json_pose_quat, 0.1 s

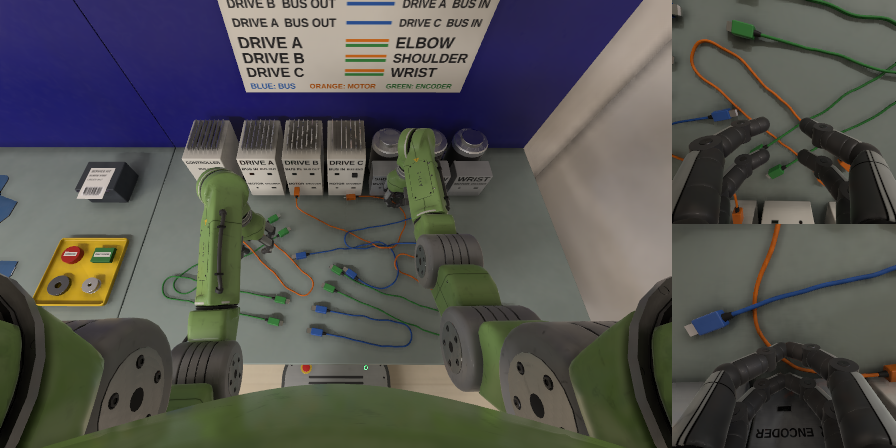R 598 -188 868, 3 1 -100, 0 100 1, 0, tips 18 -2 145, 18 7 146, -18 5 145, -18 -4 146. L 412 210 944, 2 0 -100, 1 100 0, 29, tips 19 22 147, 18 -22 147, -18 -23 147, -18 23 146. Base. Head 0 62. Camera 99 0 1647, 47 0 -88, 0 -100 0
{"right": {"position": [0.598, -0.188, 0.868], "rotation": [0.017, 0.000, 1.000, 0.005], "gripper": 0.000, "thumb": [0.018, -0.002, 0.145], "index": [0.018, 0.007, 0.146], "middle": [-0.018, 0.005, 0.145], "ring": [-0.018, -0.004, 0.146]}, "left": {"position": [0.412, 0.210, 0.944], "rotation": [0.010, 0.003, 1.000, -0.001], "gripper": 0.029, "thumb": [0.019, 0.022, 0.147], "index": [0.018, -0.022, 0.147], "middle": [-0.018, -0.023, 0.147], "ring": [-0.018, 0.023, 0.146]}, "base": [0.000, 0.000, 0.000], "head": [0.002, 1.080]}

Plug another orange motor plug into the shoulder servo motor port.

{"right": {"position": [0.600, -0.191, 0.857], "rotation": [0.019, -0.001, 1.000, 0.000], "thumb": [0.018, 0.027, 0.124], "index": [0.018, -0.035, 0.113], "middle": [-0.018, -0.037, 0.112], "ring": [-0.018, 0.038, 0.112]}, "left": {"position": [0.412, 0.211, 0.944], "rotation": [0.011, 0.003, 1.000, -0.001], "index": [0.018, -0.023, 0.146], "middle": [-0.018, -0.022, 0.147]}}
